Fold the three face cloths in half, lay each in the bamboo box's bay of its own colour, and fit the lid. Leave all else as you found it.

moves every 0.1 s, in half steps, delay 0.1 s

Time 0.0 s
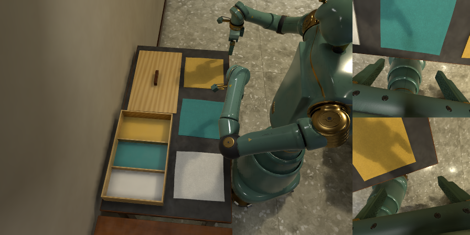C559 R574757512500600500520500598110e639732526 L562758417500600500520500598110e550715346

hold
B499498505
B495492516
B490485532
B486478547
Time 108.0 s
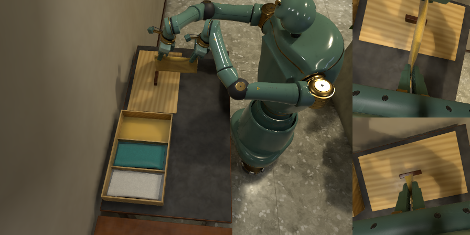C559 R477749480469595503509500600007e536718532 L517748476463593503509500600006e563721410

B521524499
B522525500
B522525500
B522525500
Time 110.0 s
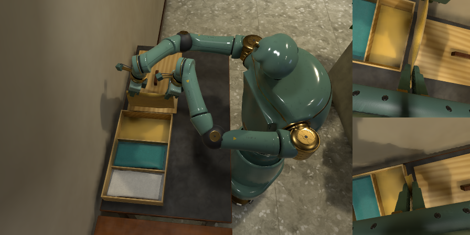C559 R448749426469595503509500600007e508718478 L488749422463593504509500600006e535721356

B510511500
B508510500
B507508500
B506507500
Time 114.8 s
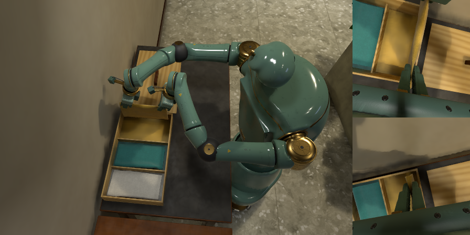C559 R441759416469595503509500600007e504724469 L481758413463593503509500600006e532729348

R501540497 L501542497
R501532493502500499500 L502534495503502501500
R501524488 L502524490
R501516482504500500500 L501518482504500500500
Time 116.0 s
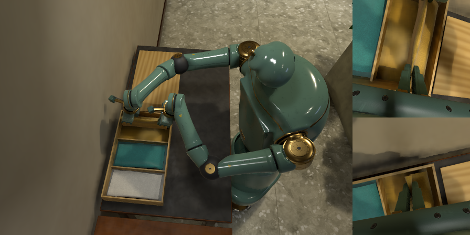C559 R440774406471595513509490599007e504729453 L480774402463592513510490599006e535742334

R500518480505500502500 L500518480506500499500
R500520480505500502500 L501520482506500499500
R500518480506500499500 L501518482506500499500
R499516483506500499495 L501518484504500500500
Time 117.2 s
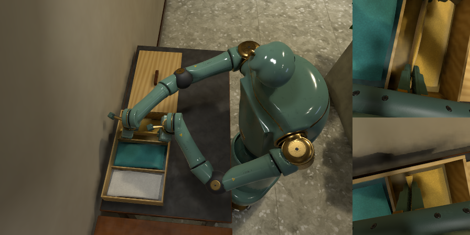C559 R439785397471593522509480598004e508731434 L479784393464591522509480598006e540751324

R500506496503500501500 L500506496503500501500
L501504497
hold
hold
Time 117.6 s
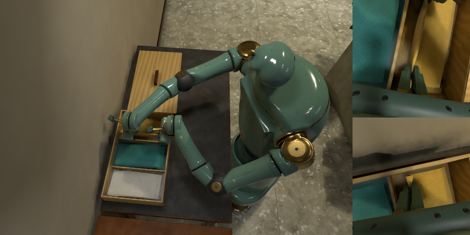C559 R439786396471593523510479597004e509731432 L479785393464590523509479597006e541752323

R501500502500500500517 L502500499500500500516
hold
R502498499
hold
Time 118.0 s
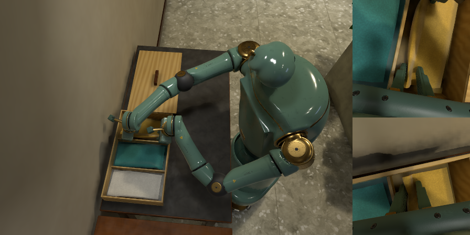C559 R439786396471593523510479597021e509731433 L479786392464590523509479597022e541752323

hold
hold
hold
R501498497 L501498497
R500496496497500499500 L500496496497500499500
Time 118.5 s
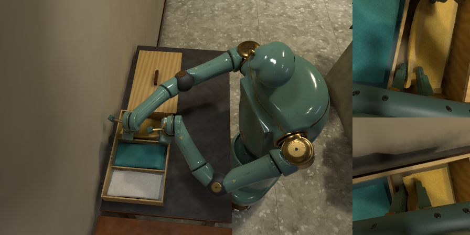C559 R439786396471593523510479597021e509731432 L479786392464590523509479597022e541752323

R500490496496500500500 L500490496496500500500
R501486497494500501500 L501486497494500501500
R501484497494500501500 L501484497494500501500
R500484496494500501500 L501484497494500501500
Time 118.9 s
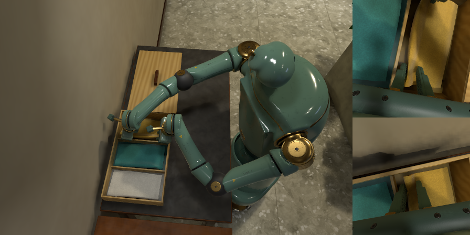C559 R439784395471594519510483598021e508730434 L479783391464591520509483598022e540750323

R500484496492500502500 L500484496491500500500
R501482497489500501500 L501482497489500501500
R500482500487500501500 L502480499487500501500
R502482499489500501500 L502482499487500501500
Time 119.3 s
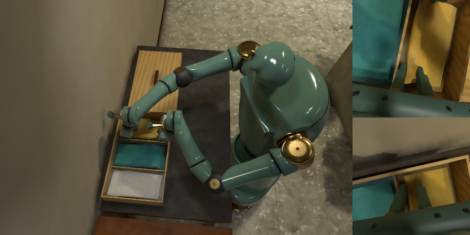C559 R439780394470595512510490599021e506730439 L479780391463592513510490599022e538746325

R502484499491500500500 L501482497489500501500
R500484500492500502500 L502484499494500501500
R501490502494500501500 L500490500496500500500
hold
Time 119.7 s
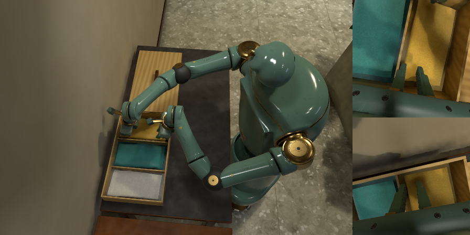C559 R439777394469595507510496599021e505729443 L479777390463592507510496599022e536743326

hold
hold
R502498499
hold
R498498501500500500486 L505500502500500500486e502508504
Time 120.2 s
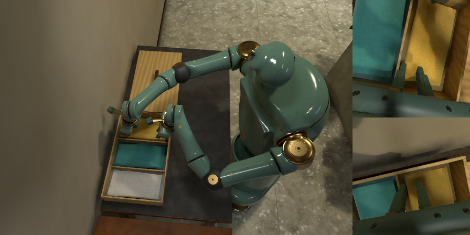C559 R439777394470595506510496599021e505729443 L479777390463593507510496599022e536743326

R495500504498500501500 L511500504498500501500
R493500508496500502500 L513500505496500502500
R491502509496500500500 L513502505496500500500
R494506505496500500500 L511506504496500500500
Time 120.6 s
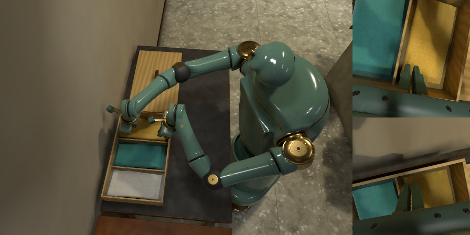C559 R437778395469595504510499600005e505730444 L481777391463593505510498600006e536744327

R498510501 L507510501
R500512500 L504512500
R501516497 L502516499
R501520497 L501520497
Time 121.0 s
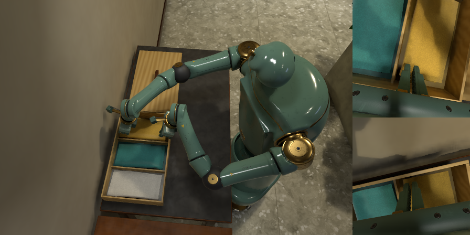C559 R437781395469595503510500600005e505731444 L482780391462593504510500600006e537745327

R501522497 L500522496
R502522495 L502524495
R501520493 L499522494
R501514493 L500516496
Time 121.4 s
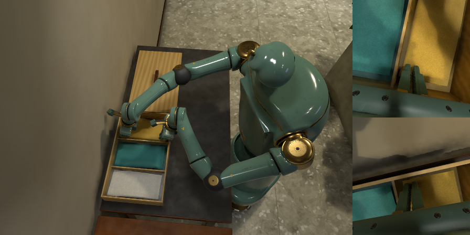C559 R437786394469595503510500600005e506733442 L482785390462593504510499600006e538748327

R501506497 L501506497500500500497
hold
L500502500500500500507
hold
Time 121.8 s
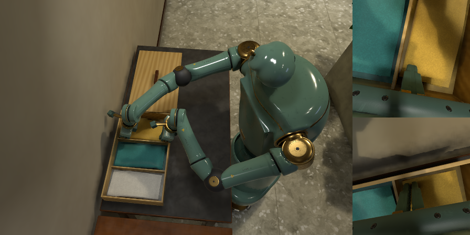C559 R437786394469595503510500600005e506734442 L482786390462593504510499600005e538749326

hold
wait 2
R501490502 L500490500
R501478502 L500478500
R501468502 L501468502
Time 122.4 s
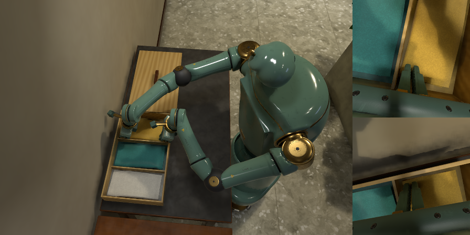C559 R437784394469595503510500600005e506733443 L482784390462593504509499600006e538748326

R501462502 L503462503
R505460506 L498458505
R507458510 L493458510
R512454512e492478526 L489456514
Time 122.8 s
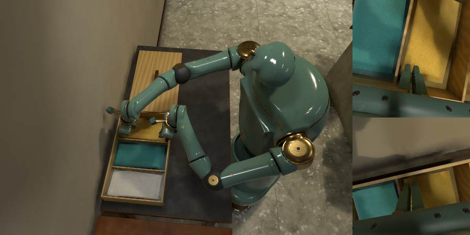C559 R438776395469595503510500600005e505730445 L481776391462593504510499600006e536743327

R516454515500500500517 L490454516500500500516
R519458518 L498456519
R519460518500500500537 L507458519500500500529
R518462516 L516462519
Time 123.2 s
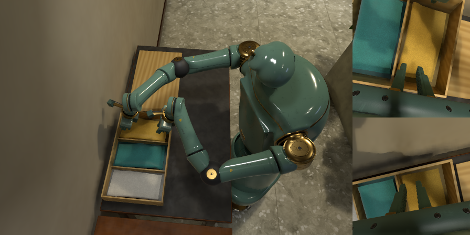C559 R441768398469595503510500600037e504726452 L480768394463593504510499600037e533736331

R518466516499500498516 L519466518500500500516
R517470517 L521470517
R514474516 L520476515
R509484509502500499500 L513484509
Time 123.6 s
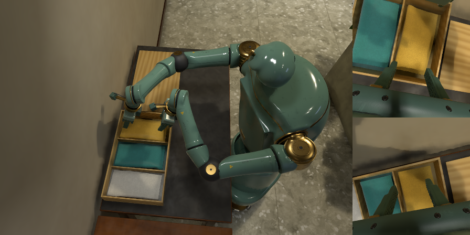C559 R445761402469595503509500600060e503724458 L484760398462593504510499600059e532731332

hold
R502500499 L502498499
hold
L504500498
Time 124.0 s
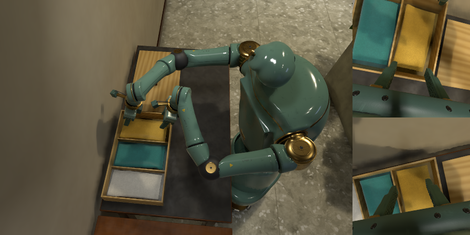C559 R445760402469595503510500600060e503723458 L485760398463593504510499600059e532730332

R505500511500494500500 L512500492499498503500
R509502524501486497503 L522502485499498503507
R512502534503480497500 L530502479500498504500e506508471
R512504536503478497500 L536502477500498504509
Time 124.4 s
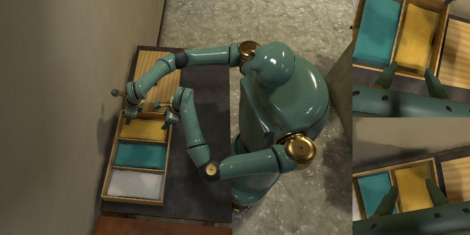C559 R446761405470595502503499600060e503725463 L488760396461592504509500600066e533731328

R514504540505478496500 L539504471500498504500
R516504543505476496494 L543504469500498504506
R517504547505474496500 L547506467501496506500
R519506551504472494500 L548506465501496506507
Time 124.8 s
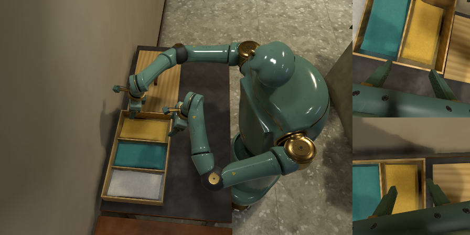C559 R450762415473596499482496598057e505727473 L498761389456590503507499600080e535731319

R518504553504470494500 L548506465499496507500
R518506553506470493500 L548504465498496505507e515498462
R520504557506468493500 L548504467500496504500
R522504558506468493496 L548504467501496506506
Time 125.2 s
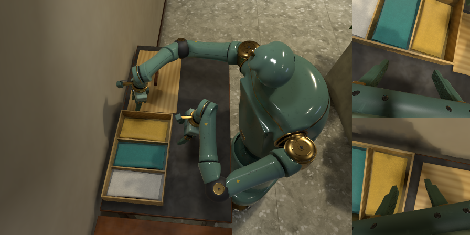C559 R454763427478597496460494591057e508729484 L508762381451587502504499600094e538731310

R522506561505468496500 L547504467499496507500
R522506561505466496495 L545504468498496505507
R522506561506466493500 L541504470500498504500
R522504561506466493500 L536504472500498504503
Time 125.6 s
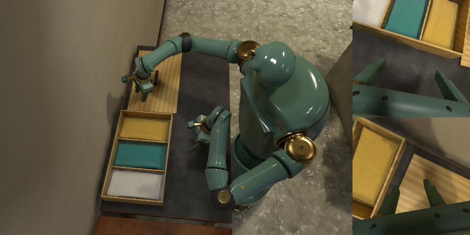C559 R458764438482598495440493580052e513730495 L516763375448585501502500600107e542729302

R520506561506466493500 L531502477
R521506563506466493500 L526502481499498503500
R522506561506466493503 L517500490
R521504559506468495497
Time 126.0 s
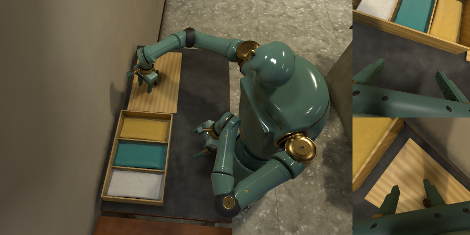C559 R463766453488599495420494559055e519731505 L522764370445583501501499600110e544727299

R521506559506468495500
R520506557506468493500
R518504553504470494500 L500500500
R517504552504472494500
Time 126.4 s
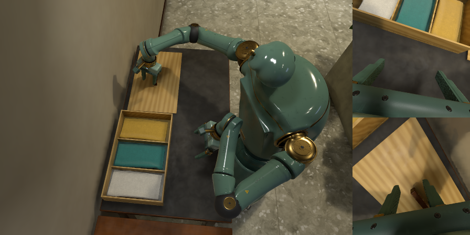C559 R467767464493600496409495541049e525731511 L522764370445584501501500600110e544727299

R516504550505474496500
R516504548505474496496
R516504543505476496500
R514504540505478496500e516506515
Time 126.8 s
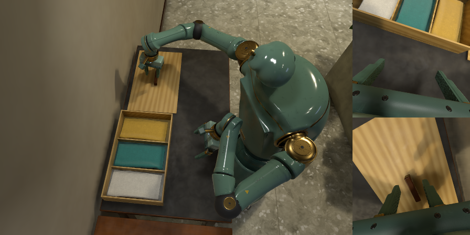C559 R470768474497600498402498522045e530730516 L522764370445584501501500600110e544727299

R512502534503482497500 Le499506503
R509502529503484497500
R507500519
hold
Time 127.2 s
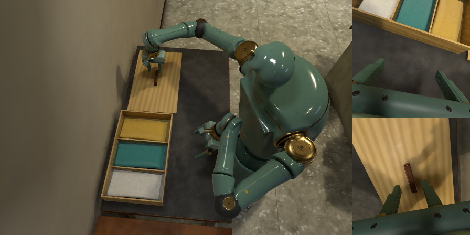C559 R473769481500600500400500509045e532731519 L522764370445584501501500600110e544728299

hold
hold
hold
R502506499
R502516499500500500497
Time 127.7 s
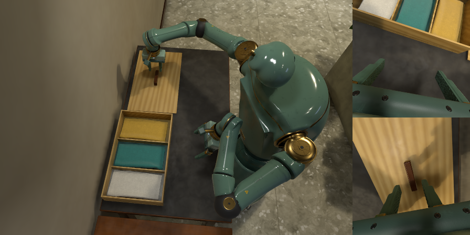C559 R473769481500600500400500509045e533731519 L522764370445584501501500600110e544728299

R501524502500500500507
R501528502500500500497
R500532500
R500534500500500500496
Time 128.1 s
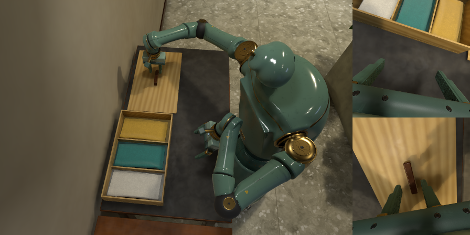C559 R473775482500600500400500509039e533734519 L522764370445584501501500600110e544728299

R500536500
R501536502
R501532502
R502528499501500502496
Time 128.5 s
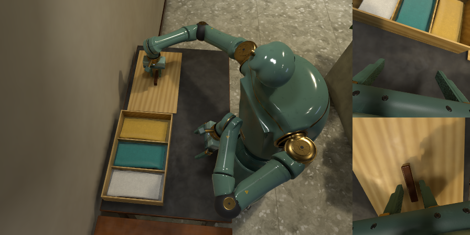C559 R473783482500600500400500509035e534737518 L522764370445584501501500600110e544728299

R502526499
R502520499
R501510502
hold
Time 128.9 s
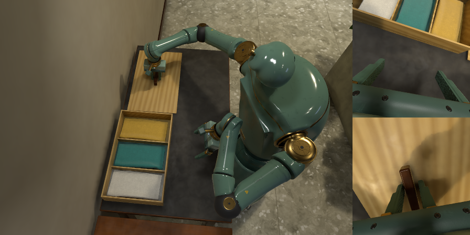C559 R473788482500600500400500509031e535739518 L522764370445584501501500600110e544728299

hold
R502500499500500500482
hold
hold
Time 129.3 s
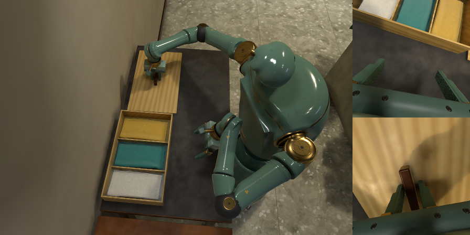C559 R473788482500600500400500509017e535739518 L522764370445584501501500600110e544728299

hold
R500498500500500500491
R500498500500500500491
R500498500500500500491
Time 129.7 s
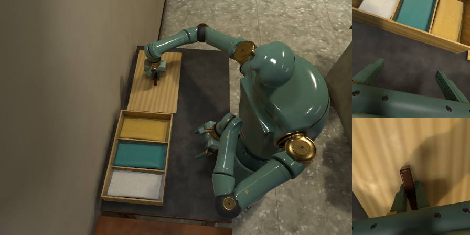C559 R473788482500600500400500508018e535739518 L522764370445584501501500600110e544728299

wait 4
R502486499
R502474499
R500462500
R500456500
R502458499
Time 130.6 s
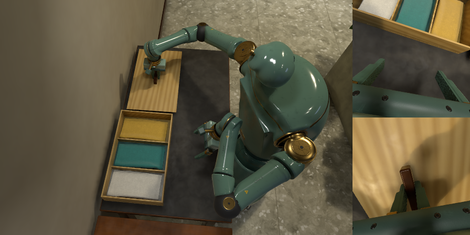C559 R473782482500600500400500508018e534736519 L522764370445584501501500600110e544728299

R502462499
R500462500
R500462500
R502466499
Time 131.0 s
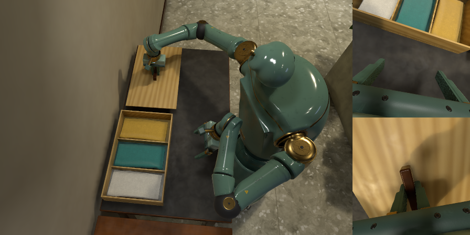C559 R473775482500600500400500508018e533733519 L522764370445584501501500600110e544728299

R504468498
R501470497
R499474494
R500476476
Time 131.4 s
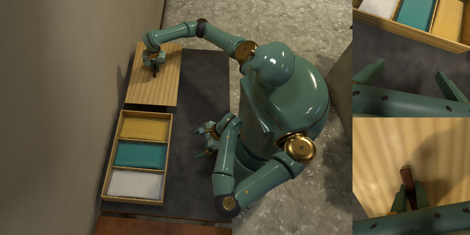C559 R473769481500600500400500508018e532730518 L522764370445584501501500600110e544728299

R499478459
R496478440
R495480427498500501500
R494484421
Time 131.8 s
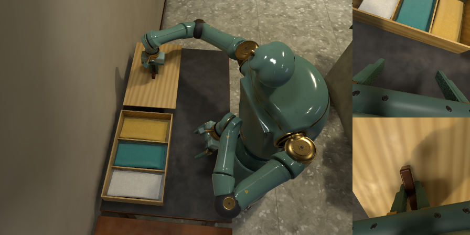C559 R472765469500600500400500509018e526729513 L522764370445584501501500600110e544728299

R496490420
R498492424
R499494426
R498494424e467506449
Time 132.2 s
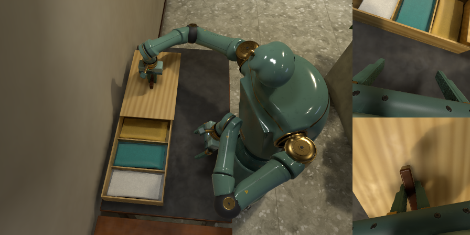C559 R470764455500600500400500509018e518729503 L522764370445584501501500600110e544728299

R497494422
R497496422
R497496422
R497496422
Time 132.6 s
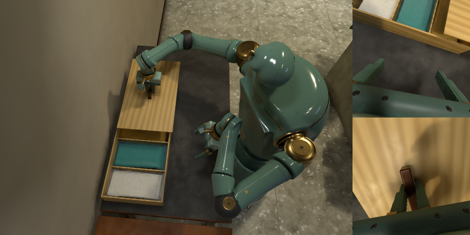C559 R469764438500600500400500509018e511729491 L522764370445584501501500600110e544728299

R495496423
R495496423
R495496423
R496496425e485504430
